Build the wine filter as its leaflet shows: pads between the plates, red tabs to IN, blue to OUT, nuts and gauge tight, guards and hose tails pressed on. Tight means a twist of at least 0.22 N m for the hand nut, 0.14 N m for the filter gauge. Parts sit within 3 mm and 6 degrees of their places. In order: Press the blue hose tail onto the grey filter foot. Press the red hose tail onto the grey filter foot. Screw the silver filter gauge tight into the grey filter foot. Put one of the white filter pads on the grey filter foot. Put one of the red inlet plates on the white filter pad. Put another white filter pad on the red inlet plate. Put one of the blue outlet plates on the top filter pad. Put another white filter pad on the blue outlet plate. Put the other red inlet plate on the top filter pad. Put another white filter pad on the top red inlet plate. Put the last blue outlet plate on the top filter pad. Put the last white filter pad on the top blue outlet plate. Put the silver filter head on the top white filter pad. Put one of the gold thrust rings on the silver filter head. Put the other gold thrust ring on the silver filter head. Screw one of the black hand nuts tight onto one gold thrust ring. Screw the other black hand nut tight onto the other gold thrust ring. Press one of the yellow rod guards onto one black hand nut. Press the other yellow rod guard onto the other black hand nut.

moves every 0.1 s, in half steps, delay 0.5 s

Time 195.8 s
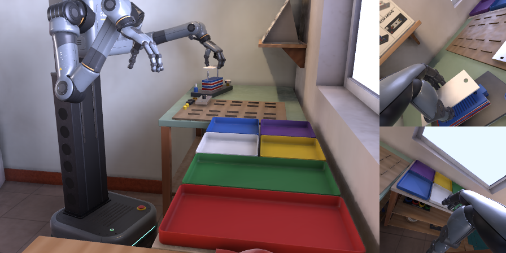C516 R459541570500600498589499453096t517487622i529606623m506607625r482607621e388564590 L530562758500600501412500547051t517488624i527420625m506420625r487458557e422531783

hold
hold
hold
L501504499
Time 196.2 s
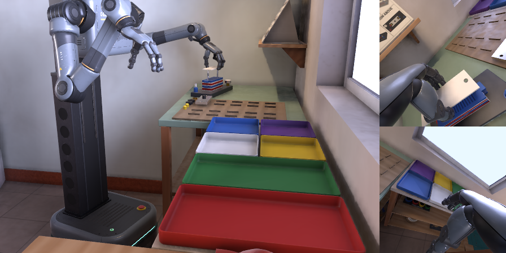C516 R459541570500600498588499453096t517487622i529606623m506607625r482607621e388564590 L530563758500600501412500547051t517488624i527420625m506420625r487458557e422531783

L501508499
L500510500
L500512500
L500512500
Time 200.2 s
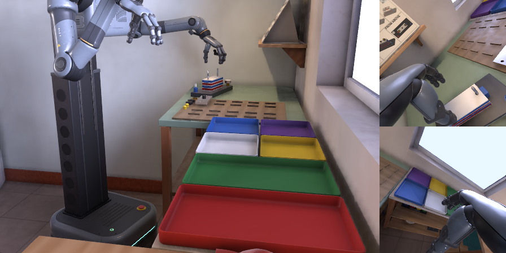C516 R460517570500600498588499453096t517487622i529606623m506607625r482607621e389541589 L530553758500600501412500547072t517498624i528410625m506409625r487460567e421512782

hold
R501498499
hold
L499500499
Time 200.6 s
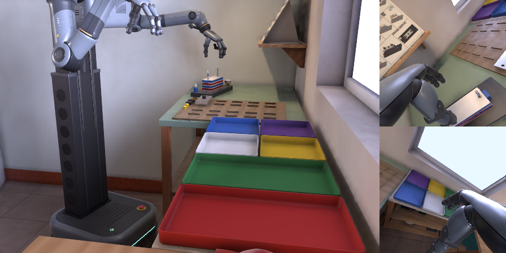C516 R459511571500600498588499453096t517487622i529606623m506607625r482607621e388534591 L530547758500600501412500547072t517498624i528410625m506409625r487460567e421505781

L495506483
L492516463
L493528443500496500500
L495536428501494501500
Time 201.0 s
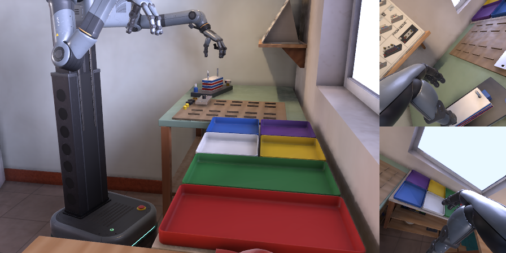C516 R459511570500600498588499453096t517487622i529606623m506607625r482607621e388534591 L530547758500600501412500547072t517498624i528410625m506409625r487460567e421505781

L492540416501492501500
L492546411500490503500t500499500i500501500m500502500
L494548409499488501500t500496500i500503500m500504500
L494546409500488500500
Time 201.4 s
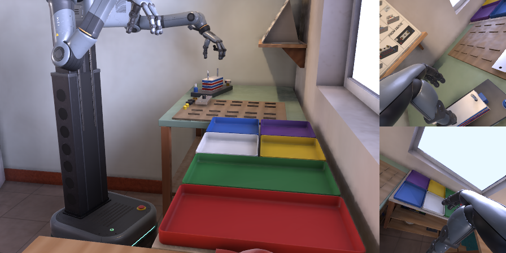C516 R459511571500600498588499453096t517487622i529606623m506607625r482607621e388534590 L529551751500600501411499546072t517498624i528410625m506409625r487460567e420507780

L489542411500490500500t500500499i500499500m500500499
L485540409499490499500t500496500i500502500m500503499r500500499
L477538409499488499500t500499500i500500499m500501500r500500501
L470538407499488499500t500494500i500503500m500503500r500500499
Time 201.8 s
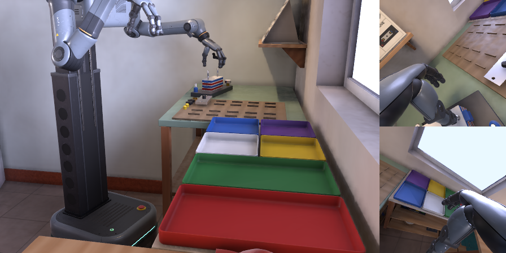C516 R459511570500600498588499453096t517487622i529606623m506607625r482607621e388534590 L528560732498600501408498539069t517497624i527411625m506411625r487460567e422515774

L470538410499488499500t500501500i500501500m500499500r500500501
L471536414499488499500t500501500m500499500
L472536427499490499500i500499500
L476536440501494499500
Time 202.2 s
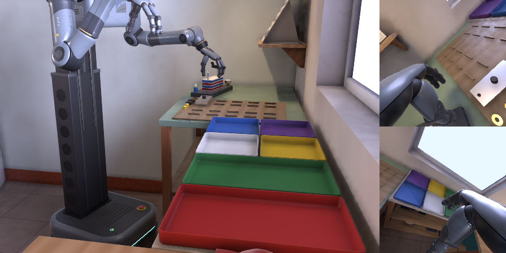C516 R459511570500600498588499453096t517487622i529606623m506607625r482607621e388534590 L524569713498600500405498531063t517493624i527413625m506414624r487460566e422525763

L483534459500496500500
L489528474
L493516487
hold
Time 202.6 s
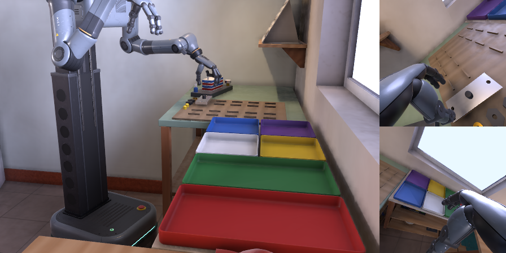C516 R459511570500600498588499453096t517487622i529606623m506607625r482607621e388534590 L518577695499600499403499523063t517493624i527414625m506413624r487460567e418533750

hold
hold
L501510501
L501520501
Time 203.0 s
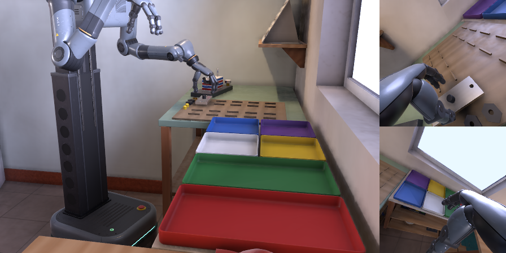C516 R459511570500600498588499453096t517487622i529606623m506607625r482607621e388534590 L516583688499600500402499521064t517493624i527413625m506413624r487460567e417535745

L500522500
L500522500501498499500
L500520500
L499520501
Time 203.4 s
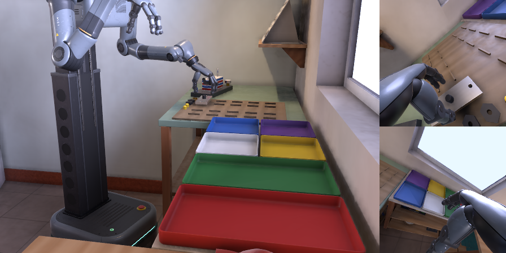C516 R459511570500600498588499453096t517487622i529606623m506607625r482607621e388534590 L516584688499600500402499521064t517493624i527413625m506413624r487460567e417535745

L499518501
L499516501t500497500i500503500m500503500
L500512500t500495500i500505500m500505500
Lt500495500i500505500m500505500
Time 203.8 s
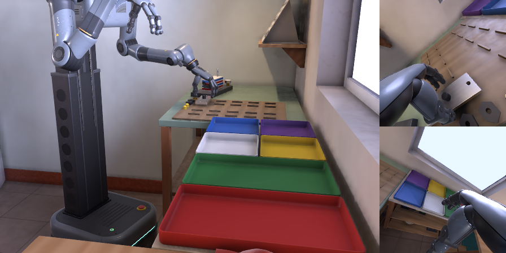C516 R459511570500600498588499453096t517487622i529606623m506607625r482607621e388534590 L516589688500600500402500520064t517493624i527413625m506413624r487460567e416535744

L500502500t500495500i500505500m500505500
Lt500496500i500501500m500499500
Lt500496500i500502500m500502500r500500499
L500498500t501484498i499508499m500508498r500500497
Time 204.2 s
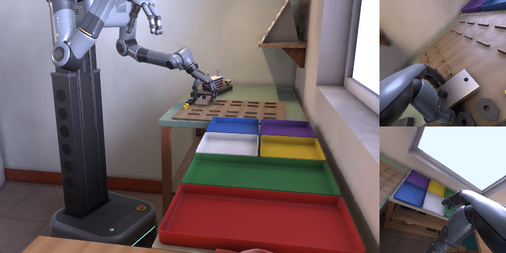C516 R459511570500600498588499453096t517487622i529606623m506607625r482607621e388534590 L516592689500600500402500520059t517491624i527416625m506416624r487460567e416535743

L500488500t502473495i499514498m500515497
L499476499t502470493i499516498m500516496r500500497
L500466497t502469493i499518498m500517496r500500497
L500462497t503469493r500500497
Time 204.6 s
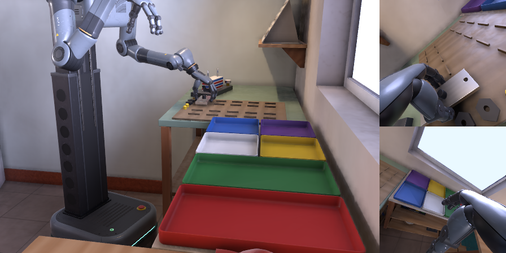C516 R459511570500600498588499453096t517487622i529606623m506607625r482607621e388534590 L516592688500600500402500520054t517488624i527418625m506417625r487460567e416535743

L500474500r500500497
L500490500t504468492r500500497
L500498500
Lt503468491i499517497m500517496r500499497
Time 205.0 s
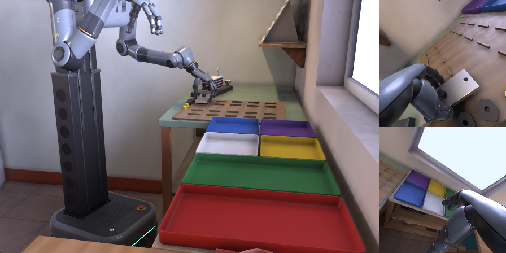C516 R460511570500600498588499453096t517487622i529606623m506607625r482607621e388534590 L515588688499600500402499520050t516486623i527419625m506419624r487460563e416535743

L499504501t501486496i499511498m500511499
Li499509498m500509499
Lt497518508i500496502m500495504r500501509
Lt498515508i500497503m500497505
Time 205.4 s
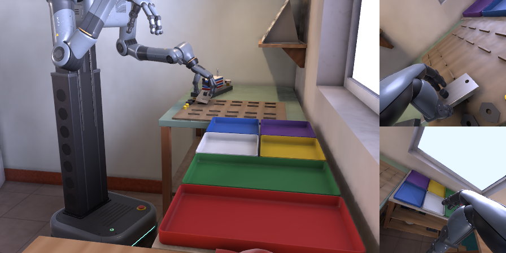C516 R459511570500600498588499453096t517487622i529606623m506607625r482607621e388534590 L516585688500600500402500520007t519458617i525435623m506435621r487460559e416535744

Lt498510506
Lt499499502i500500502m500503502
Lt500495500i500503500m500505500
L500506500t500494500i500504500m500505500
